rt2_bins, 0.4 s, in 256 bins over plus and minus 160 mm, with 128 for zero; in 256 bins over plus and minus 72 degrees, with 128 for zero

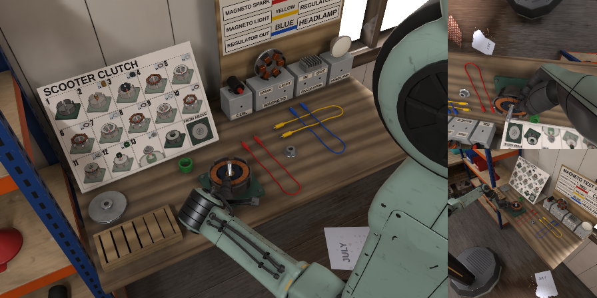R 534 -126 63, 65 -73 -23, -11 20 -97, 0, tips 19 43 150, 23 62 149, 8 54 76, -13 52 67. Camera 29 248 856, 56 -41 -72, -64 -76 -6

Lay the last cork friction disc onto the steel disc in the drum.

0 121 135 128 125 131 127 254 128 126 128 127 132 128 128 128 128 128 128 128
